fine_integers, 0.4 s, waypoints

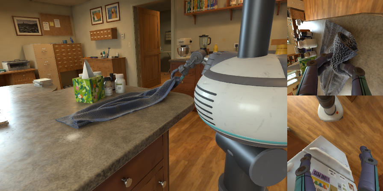R 270 55 1098, 0 0 -100, 0 100 0, 83, tips 0 -50 96, 8 49 97, -8 49 97. L -18 545 1014, -52 53 -66, 47 -47 -75, 2, tips 0 7 95, 8 -7 96, -8 -7 95. Camera -282 -329 1197, 11 95 -28, 99 -13 -5
26996,5516,109841,-18,31409,0,8320,0,-4983,9610,760,4899,9687,-760,4899,9687,-1802,54467,101436,-21522,-8917,3875,246,0,701,9493,760,-668,9558,-760,-683,9550

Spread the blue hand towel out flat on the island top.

26993,5513,109835,-17,31409,7,8320,0,-4982,9610,760,4898,9687,-760,4898,9687,-250,52296,97134,-20573,-8472,4341,0,0,-882,8584,760,414,9020,-760,517,8974
